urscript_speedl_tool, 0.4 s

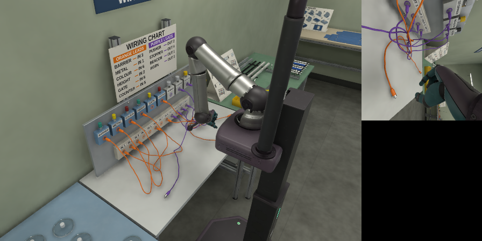R 197 927 1267, 61 77 19, -20 -8 98, 10, tips 15 29 124, 15 64 126, 6 43 74, -10 40 66, -21 39 59. Base. Camera 1055, 0 58 82, 100 0 0

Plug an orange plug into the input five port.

speedl(in_tool([0.052, -0.013, 0.104, 0.28, 0.07, 0.36]), a=5)
rq_move(228)
set_thumb([0.000, 0.000, 0.000])
set_index([0.000, 0.000, 0.000])
set_middle([0.000, 0.000, 0.000])
set_ring([0.000, 0.000, 0.000])
set_little([0.000, 0.000, 0.000])
set_base([0.000, 0.000, 0.000])
